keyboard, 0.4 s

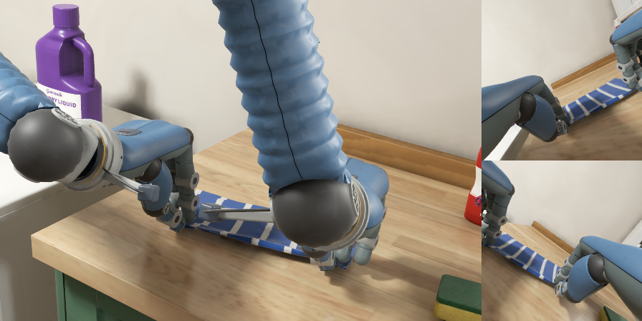R 156 483 790, 16 91 38, 33 -41 85, 0, tips 26 62 198, 38 82 200, 7 79 198, -22 81 194. L -65 483 876, 23 91 35, -33 41 -85, 0, tips 26 -63 198, 37 -83 201, 7 -82 198, -22 -81 194. Camera 1428, 3 41 91, 100 -6 0

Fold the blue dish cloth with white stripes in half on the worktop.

R> w1 L> a1 f1
